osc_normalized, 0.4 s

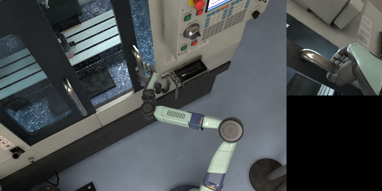R 471 -552 1122, 82 -58 0, -58 -82 0, 26, tips 15 25 125, 21 66 126, 4 66 126, -13 66 122, -27 67 109. Camera 176 142 2381, 17 -39 -90, -96 -29 -6

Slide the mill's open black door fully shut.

[0.000, 0.000, 0.000, 0.000, 0.000, 0.000, 0.80, 0.018, 0.158, -0.065, -0.005, -0.077, -0.032, -0.001, -0.028, -0.017, 0.001, -0.027, -0.010, -0.002, -0.013, 0.000]
